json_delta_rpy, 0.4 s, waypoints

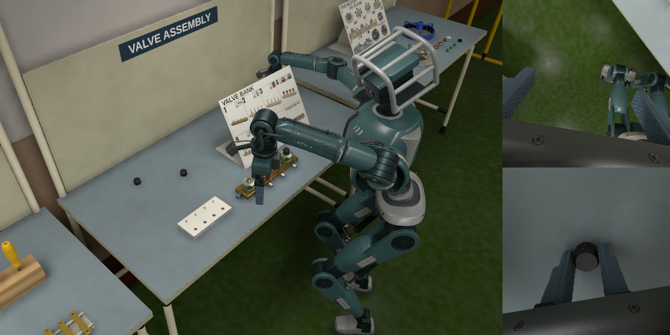R 478 -594 840, 0 1 -100, 67 -74 -1, 27. L 395 427 1188, 0 0 -100, 0 -100 0, 110. Base. Camera 280 1315 2039, 12 -74 -66, -99 -16 0

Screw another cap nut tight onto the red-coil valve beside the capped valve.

{"right": {"position": {"x": -24.1, "y": 17.7, "z": 41.3}, "rotation": {"roll": 0.1, "pitch": -0.1, "yaw": 0.0}, "grip": 0.18}, "left": {"position": {"x": 0.1, "y": -0.1, "z": 0.2}}, "base": {"forward": 0.1, "left": 0.0, "turn_left": 0.0}}
